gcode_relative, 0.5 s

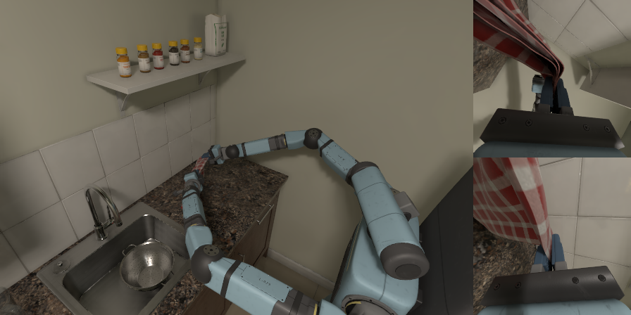R 922 -246 1170, 88 23 -41, 39 14 91, 5. L 860 -93 1177, 55 -83 -10, 38 14 92, 4. Camera 200 655 1921, 42 -72 -54, -84 -53 6

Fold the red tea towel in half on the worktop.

T1 G91 G1 X-46.3 Y-17.2 Z-32.3 A-0.3 B0.5 C-0.1 S0.0
T2 G91 G1 X-46.2 Y-17.0 Z-33.6 A-0.3 B0.8 C0.2 S0.0
